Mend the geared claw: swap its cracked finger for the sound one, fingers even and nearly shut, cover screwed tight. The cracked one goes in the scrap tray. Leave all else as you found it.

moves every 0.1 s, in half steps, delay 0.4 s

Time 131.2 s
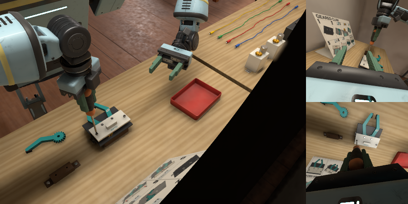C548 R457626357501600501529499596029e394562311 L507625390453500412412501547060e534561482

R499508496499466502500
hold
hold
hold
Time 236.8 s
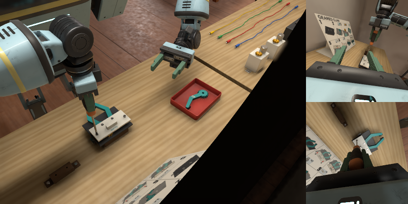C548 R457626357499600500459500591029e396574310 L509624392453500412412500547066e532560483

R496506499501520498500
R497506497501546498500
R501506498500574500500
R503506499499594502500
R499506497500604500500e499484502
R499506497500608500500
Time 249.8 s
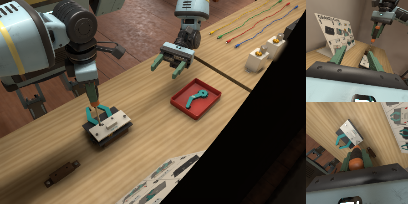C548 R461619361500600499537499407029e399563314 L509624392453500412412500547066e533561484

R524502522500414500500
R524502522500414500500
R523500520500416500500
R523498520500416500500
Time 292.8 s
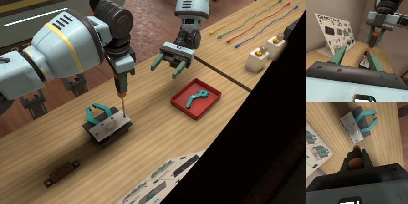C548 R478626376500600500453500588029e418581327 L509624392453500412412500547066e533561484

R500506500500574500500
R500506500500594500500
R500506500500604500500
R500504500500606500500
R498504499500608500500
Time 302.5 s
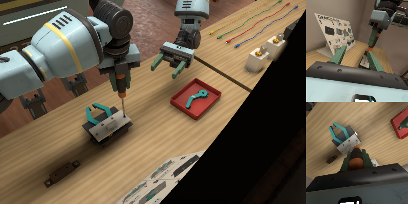C548 R477626376501600500594499534029e418581327 L509624392453500412412500547066e533561484

R500508500502578501500
R500508500502556501500e499514497
R499508502500532500500
hold
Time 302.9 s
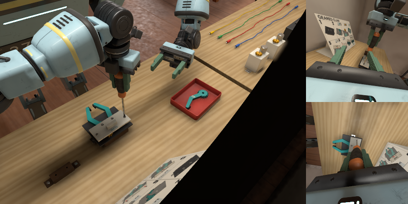C548 R477626376501600499593499463029e418581328 L509624392453500412412500547066e533561484

hold
hold
R500508500502514501500
R496508499503528499500
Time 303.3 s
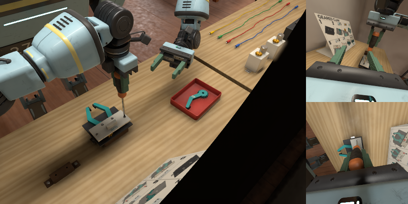C548 R477626376500600499569499427029e418582328 L509624392453500412412500547066e533561484

R496508499503536499500
R498508499502534501500
R502508501501522503500
hold
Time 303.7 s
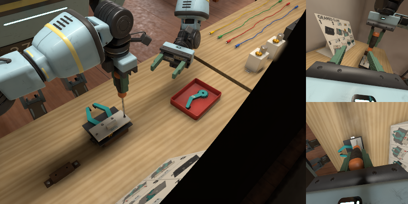C548 R477626376500600499566499425029e418582328 L509624392453500412412500547066e533561484

hold
hold
R499508502500512500500
R499508502500524500500
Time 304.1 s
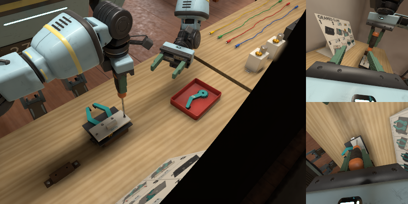C548 R477626376500600499547499412029e418582327 L509624392453500412412500547066e533561484

R499508502500528500500
R500508500502526501500
R500508500502516501500
hold
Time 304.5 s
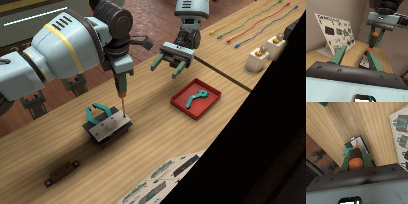C548 R477626376501600499544499410029e418582328 L509624392453500412412500547066e533561484

R499508502500502500500
hold
hold
R501508498502512501500
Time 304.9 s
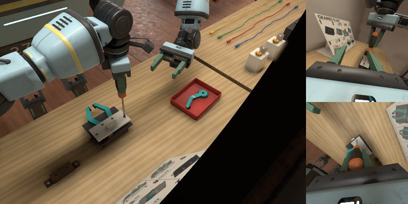C548 R477626376500600499529499404029e418582328 L509624392453500412412500547066e533561484

R503508499502524501500
R503508499502528501500
R501508503500526500500
R501508503500518500500
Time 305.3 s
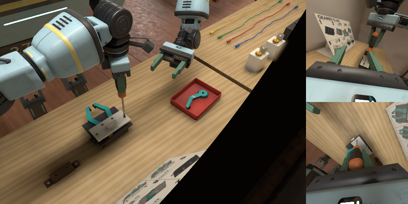C548 R477626376501600499527498404029e418582328 L509624392453500412412500547066e533561484

hold
hold
R499508497503512499500
R500508500501524498500
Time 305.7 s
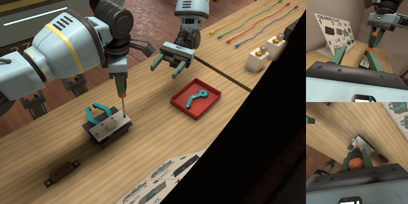C548 R477626376500600499509499400029e418582328 L509624392453500412412500547066e533561484

R502508501500528500500
R501508503500526500500
R501508503500518500500
hold
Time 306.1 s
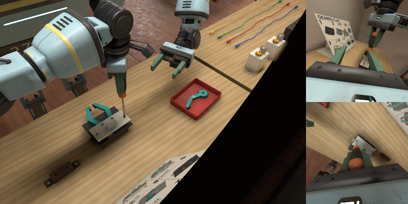C548 R477626376500600499502499400029e418582328 L509624392453500412412500547066e533561484

R499508497503502499500
R499508497
hold
R502508501500502500500
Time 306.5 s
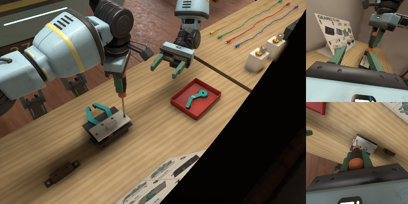C548 R477626376500600498487498401029e419582328 L509624392453500412412500547066e533561484

R501508503500514500500
R501508503500528500500
R501508503500536500500
R503508499502534501500
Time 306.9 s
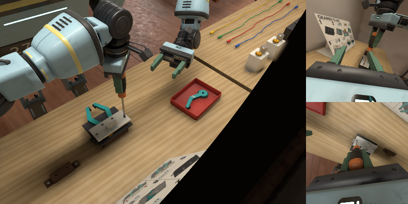C548 R477626376500600499486499401029e418582327 L509624392453500412412500547066e533561484

R499508497503522499500
hold
hold
hold
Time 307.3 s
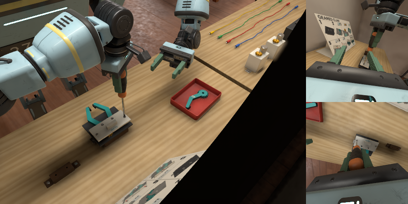C548 R477626376500600498467498406029e419582328 L509624392453500412412500547066e533561484

R499508502500516500500
R501508503500530500500
R501508503500536500500
R502508501502534501500
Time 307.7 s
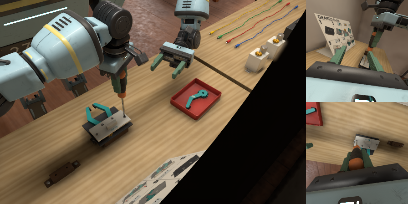C548 R477626376500600499462500408029e418583327 L509624392453500412412500547066e533561484

R502508501502522501500
hold
hold
R501508503500516500500
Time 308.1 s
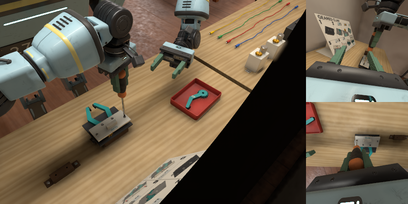C548 R477626376500600499447499415029e418582328 L509624392453500412412500547066e533561484

R501508504500530500500
R500508500503536499500
R500508500503534499500
R502508501502522501500
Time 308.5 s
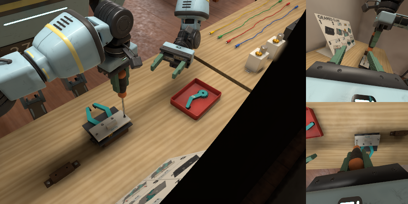C548 R477626376500600499438499422029e419582328 L509624392453500412412500547066e533561484

R502508501
hold
hold
R498508499503516499500
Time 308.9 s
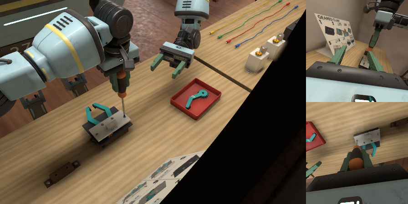C548 R477626376500600499422499438029e419583328 L509624392453500412412500547066e533561484

R498508499503530499500
R501508503500536500500
R501506503500534500500
R503506499502522501500
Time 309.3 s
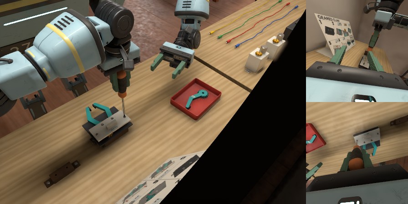C548 R478626376499600499421499439029e419582328 L509624392453500412412500547066e533561484

hold
hold
hold
R502506501500516500500
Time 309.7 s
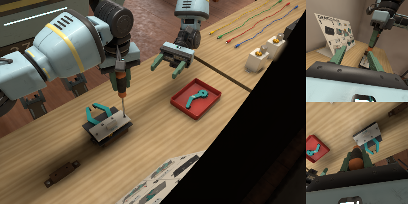C548 R477626376500600499408499460029e419583328 L509624392453500412412500547066e533561484

R502506501500530500500
R498506499501536498500
R498508499501536498500
R502508501500524500500
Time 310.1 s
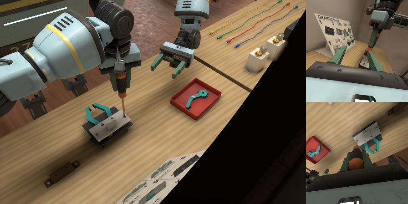C548 R478626376499600499407499463029e419583328 L509624392453500412412500547066e533561484

hold
hold
hold
R498508499501516498500
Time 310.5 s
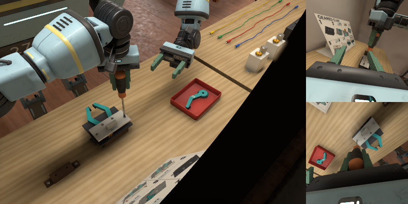C548 R477626376500600500401500486029e418583328 L509624392453500412412500547066e533561484

R500508500501530498500
R502508501500536500500
R502508501500536500500
R503508497502524501500
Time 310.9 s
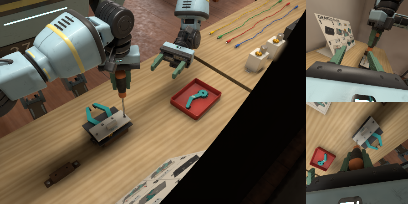C548 R478626376499600499401499487029e419583328 L509624392453500412412500547066e533561484

R503508497
hold
hold
R499508502499520497500
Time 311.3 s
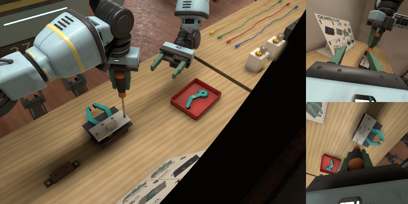C548 R478626376499600499400500510029e419583328 L509624392453500412412500547066e533561484

R501508503499536497500
R502508501501542498500
R502508501501542498500
R502508501501528498500
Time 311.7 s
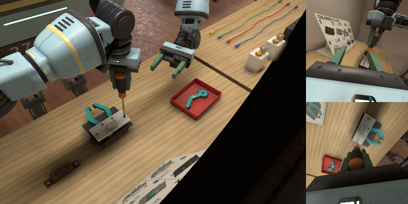C548 R478626376499600500401499513029e419583328 L509624392453500412412500547066e533561484

hold
hold
R502504501
R502500501
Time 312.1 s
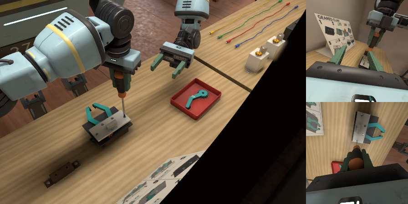C548 R478626376500600499409500541029e419583328 L509624392453500412412500547066e533561484

R502496501
R500492500e499488497
R500488500
R499484502e498476499
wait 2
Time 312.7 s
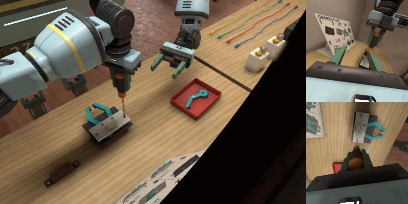C548 R478626376499600499410500543029e419583328 L509624391453500412412500547066e533561484

hold
hold
R500500500500478500500
R500500500500454500500
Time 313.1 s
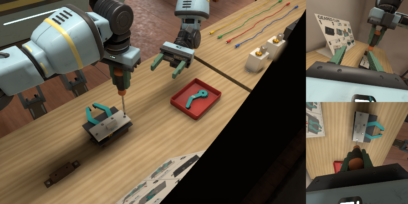C548 R478624377500600499410501543029e419579328 L509624392453500412412500547066e533561484

R500500500499426502500
R500500500499406502500
R498500499500396500500
R498500499500396500500
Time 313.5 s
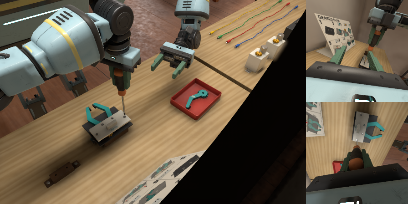C548 R478624376500600500409500542029e419579328 L509624391453500412412500547066e533561484

R498500499500396500500
R498500499500394500500
R499500497500394500500
R499500497500394500500
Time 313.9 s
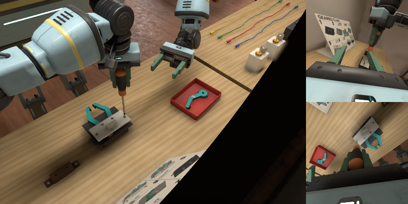C548 R478624376500600499403499475029e419579328 L509624392453500412412500547066e533561484

R499500497500396500500
R499500497500394500500
R501498498500394500500
R502498501499394502500
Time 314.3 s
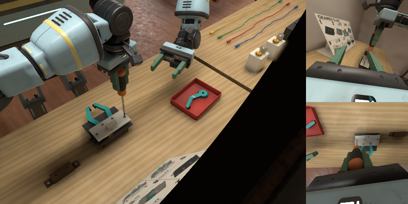C548 R477625376500600499449499414029e418580328 L509624392453500412412500547066e533561484

R502500501499396502500
R501502498500398500500
R501500498500416500500
R498500499500440500500
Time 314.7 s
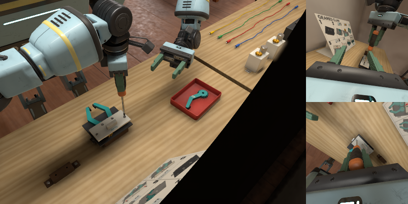C548 R477625376501600499525499403029e418580327 L509624392453500412412500547066e533561484

R500500500500468500500
R500500500500488500500
hold
hold
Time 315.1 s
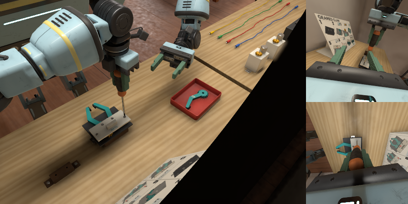C548 R477625376500600499583499443029e418580328 L509624392453500412412500547066e533561484

R500500500
R500502500
R500504500
R500508500
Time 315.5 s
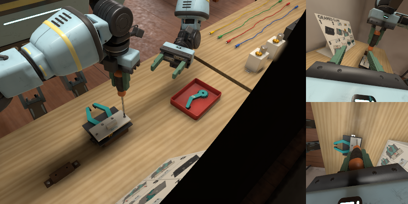C548 R477625376501600499590499456029e418580327 L509624392453500412412500547066e533561484

R500508500
R500508500
R500508500
R501512498
hold
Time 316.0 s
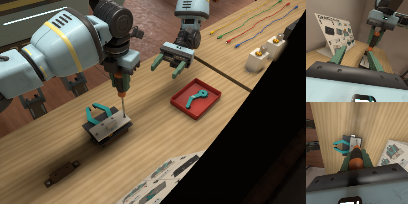C548 R477626376501600499590499456029e418580327 L509624392453500412412500547066e533561484

hold
R500510500500510500500
R502510501500520500500
R502510501500524500500
R502510501500524500500
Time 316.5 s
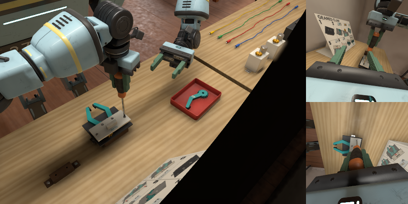C548 R477626376501600499590499457029e418581327 L509624392453500412412500547066e533561484

R502510501500516500500
hold
hold
R498510499501512498500
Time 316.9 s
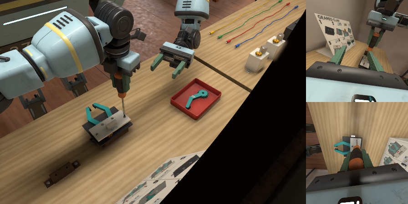C548 R478626376500600499586499449029e418581328 L509624392453500412412500547066e533561484

R498510499501522498500
R501512498502526501500
R501512498502524501500
R500512500500516500500
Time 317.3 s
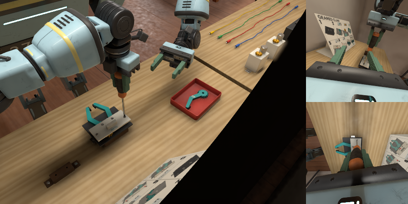C548 R478626376500600499582500442029e418581328 L509624392453500412412500547066e533561484

hold
R500512500500504500500
hold
hold
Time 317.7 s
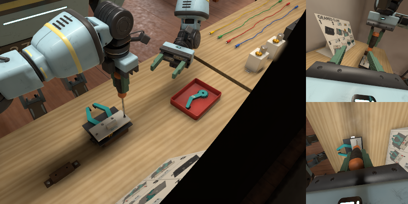C548 R477626376500600500573500432029e418581327 L509624392453500412412500547066e533561484

R500510500500512500500
R499510502500522500500
R501510498502526501500
R500510500502524501500
